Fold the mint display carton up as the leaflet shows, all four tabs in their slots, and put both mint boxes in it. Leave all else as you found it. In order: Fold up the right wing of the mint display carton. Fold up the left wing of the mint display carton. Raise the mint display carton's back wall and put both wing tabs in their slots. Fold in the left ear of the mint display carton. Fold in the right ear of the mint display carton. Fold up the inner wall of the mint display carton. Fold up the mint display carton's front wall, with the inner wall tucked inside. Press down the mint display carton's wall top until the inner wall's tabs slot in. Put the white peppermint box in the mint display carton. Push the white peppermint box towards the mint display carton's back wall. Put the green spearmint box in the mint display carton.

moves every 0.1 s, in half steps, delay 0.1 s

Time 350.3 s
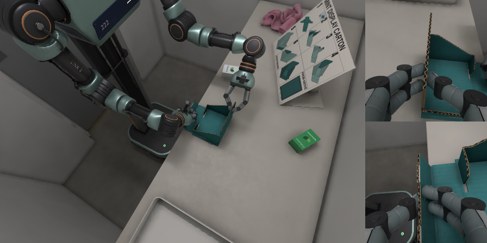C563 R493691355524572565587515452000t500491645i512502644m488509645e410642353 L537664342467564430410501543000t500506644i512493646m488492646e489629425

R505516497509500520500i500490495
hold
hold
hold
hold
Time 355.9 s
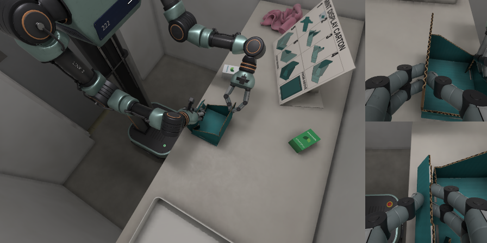C563 R500681352540570559587490452004t500488646i512512647m488506644e407642355 L537664342467564431410500544000t500507645i512493646m488492646e489630425

R482504510480500459500t500498499i500503499m500504500
R475510509475500450500t500487499i500513499m500516501
R470516507469500444500t500493500i500504500m500509502
R474520503469500444500t500487500i500509501m500513502
R483520498472500449500t500495500m500507501
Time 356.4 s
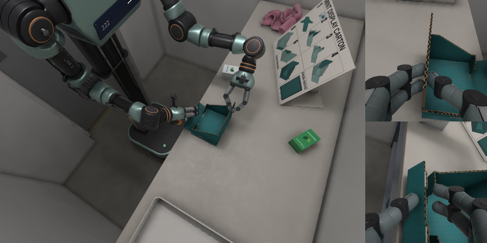C563 R495684354573554542568437463020t500480645i512517646m488517646e383639368 L537664342466564431410500544000t500507645i512493646m488492646e489629425

R493518495478500460500t500489500i500514500m500514501
R500514496484500470500t500484500i500519500m500519500
R503506496491500484500t500477500i500524500m500525500
Rt500478500i500519500m500518500
Rt500488500
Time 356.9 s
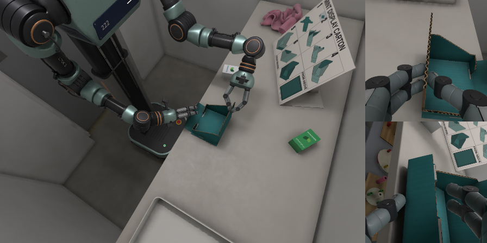C563 R494687352586538535548416474060t500461646i512537647m488538647e379638367 L537664342466564431410500544000t500507645i512493646m488493646e489629425

Rt500496500
R499500503499500498500t500502500i500501500m500500499
R502500499495502491500m500499500
R505500497491504484500m500499500
R511498494490502482500t500505500i500498500m500497500
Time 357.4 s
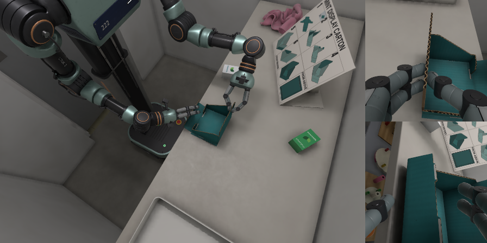C563 R494687352587536534545414475080t500451646i512548647m488547646e379638368 L537664342466564431410500544000t500507645i512493646m488493646e489629425

R514494492492500486500t500503500i500497500m500497500
R518488488t500505500m500496500
R524486485496502497500t500514500i500492500m500492500
R527484483499502503500t500524499i500487499m500486499
R531482481501502506500t500528498i500486499m500486499
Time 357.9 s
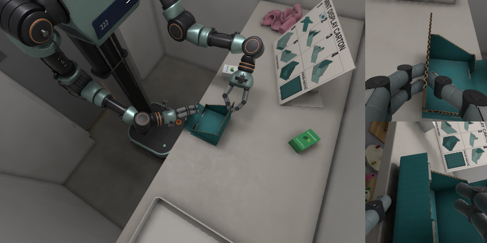C563 R496686352589532533540411477078t500446645i512542647m488541646e380639367 L536664343467564431410500544000t500507645i512493646m488493646e489629425

R534480479500502504500t500533497i500487498m500487498
R536480478500502500500t500532497
R539478479498502496500t500527498i500499500m500499500
R540478478t500522499i500506501m500506501
R540482478t500519501i500510502m500510502
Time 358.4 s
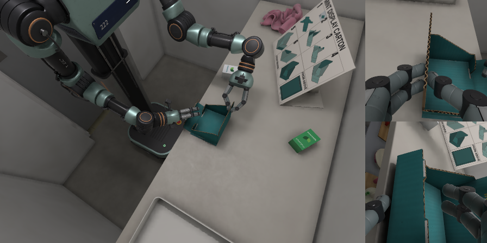C563 R498686351585539536550417473066t500445645i512528645m488527645e383640365 L536664343467564431410500544000t500507645i512493646m488493646e489629425

R538486477t500521501i500508501
hold
hold
hold
hold
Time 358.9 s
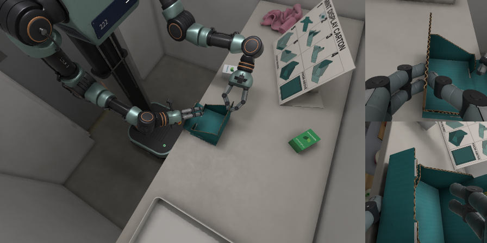C563 R499685350584540536551419471082t500438643i512538647m488536647e384640365 L535664343467564431410500544000t500507645i512493646m488493646e489629425

hold
hold
hold
hold
hold
R532492480487502484500
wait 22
Lt500482489m500517491
hold
hold
hold
hold
hold
hold
hold
hold
hold
hold
hold
R518492488485502481500
R504494495482502476500
R494502501482502471500t500521502i500502500m500502500
